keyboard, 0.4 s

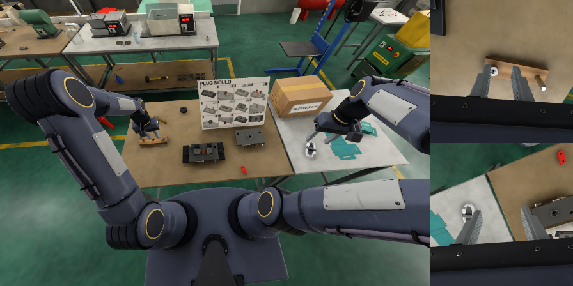R 396 468 289, 0 100 0, -98 0 18, 58. L -332 652 422, 0 100 0, -98 0 -21, 30. Base. Camera 786, 0 86 50, 100 0 0

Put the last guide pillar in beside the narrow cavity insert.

R> a2 w2 L> a2 f2 w2 B 54 28 0.1
